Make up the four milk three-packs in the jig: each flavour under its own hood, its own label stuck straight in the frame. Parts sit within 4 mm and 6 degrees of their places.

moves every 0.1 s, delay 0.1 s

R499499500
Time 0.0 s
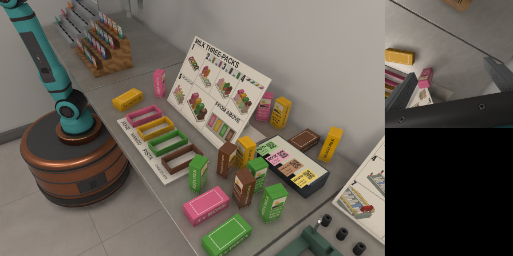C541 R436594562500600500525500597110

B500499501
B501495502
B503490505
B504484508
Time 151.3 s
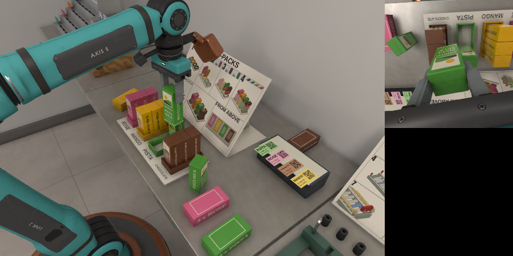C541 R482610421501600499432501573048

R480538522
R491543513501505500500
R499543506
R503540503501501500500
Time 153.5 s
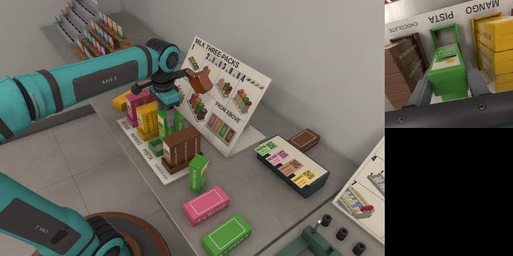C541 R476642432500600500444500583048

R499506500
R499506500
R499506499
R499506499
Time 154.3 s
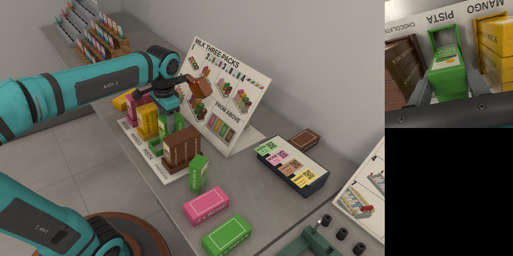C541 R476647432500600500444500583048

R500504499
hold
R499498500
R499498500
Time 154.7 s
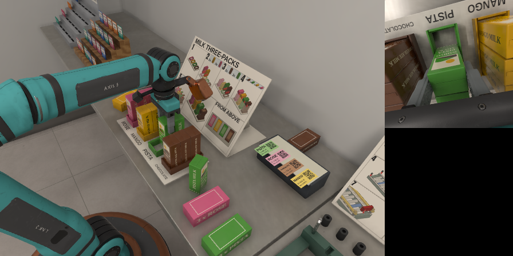C541 R476648432500600500444500583048

hold
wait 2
R499499499
R499499499500500500517
hold
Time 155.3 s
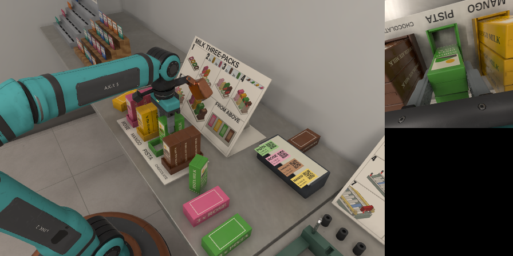C541 R476648432500600500444500583048

hold
hold
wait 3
R499493500
R500485499
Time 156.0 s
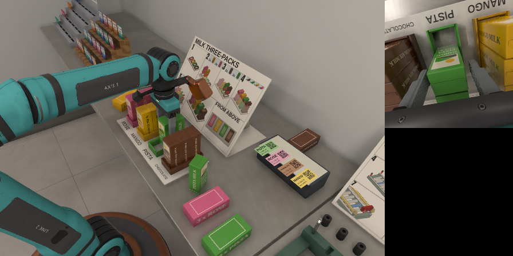C541 R476648432500600499444500583065

R500473499
R500465498
R503462492500504499500
R508465484500510499500
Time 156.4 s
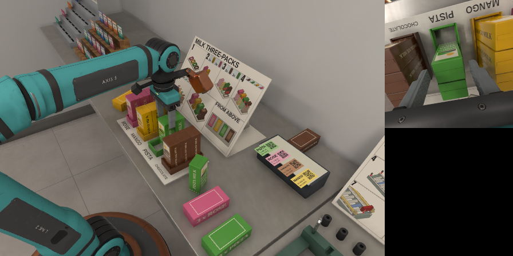C541 R476639432500600500444500583065

R513475476500517499500
R517486471500521500500
R517495469500522500500
R518498468500523500500
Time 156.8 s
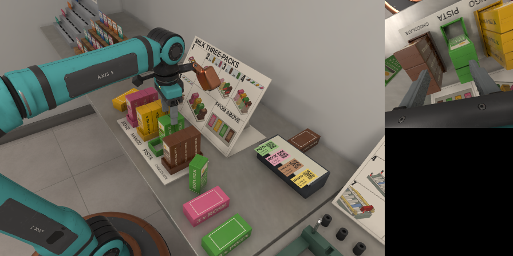C541 R481632424500600500460500592065

R518499468500523500500
R519499468500524500500
R519499467499523499500
R518500466499523499500
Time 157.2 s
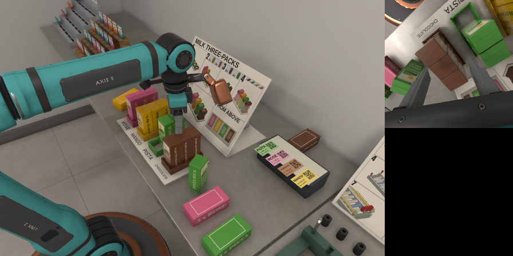C541 R487631414500600501486499599065

R518500465499523499500
R518500465499524500500
R518499466499524500500
R518499466499523500500
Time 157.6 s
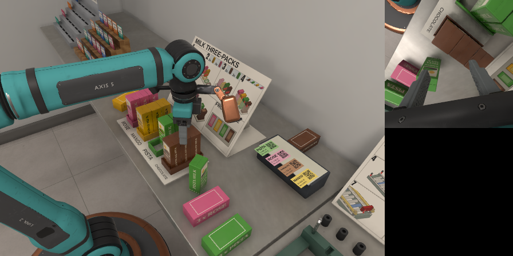C541 R494631402500600500514500599065

R518500467499522499500
R517502468499521499500
R515510473499519499500
R513519478499516500500
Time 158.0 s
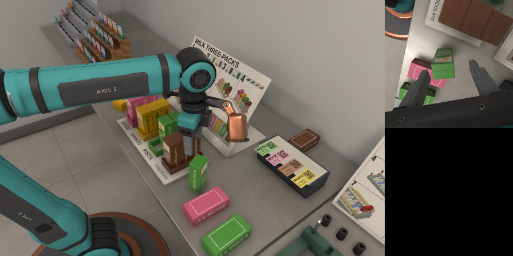C541 R500632391500600500539500592065

R508528485500510500500
R504532492
R500531497
R499527499
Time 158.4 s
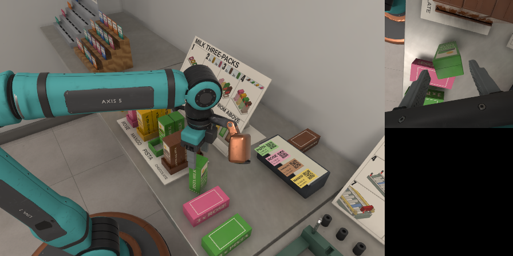C541 R503641387500600500549500587065

R499522499
R499516500
R499510500
hold
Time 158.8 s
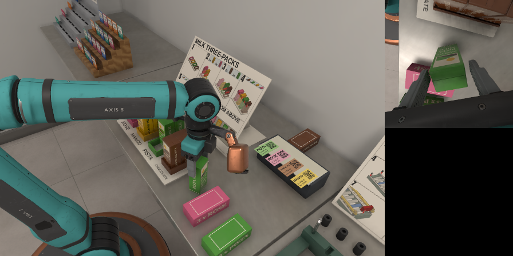C541 R502648387500600500549500587065

hold
hold
R499499499500501500496
hold
R499499499500500500496
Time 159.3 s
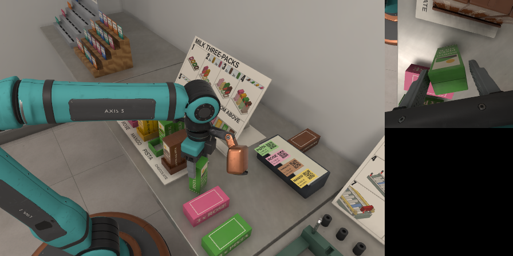C541 R502649387500600500549500587061

hold
R500499500500500499496
hold
R499499500500500500496
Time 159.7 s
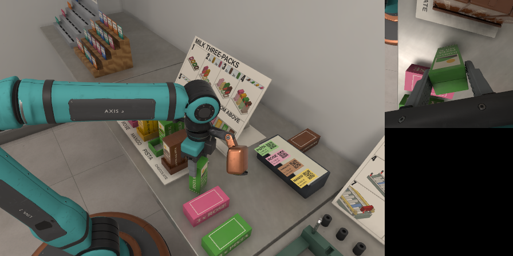C541 R502649387500600500549500587053

hold
R499499499500500500496
hold
R500499499500500500496
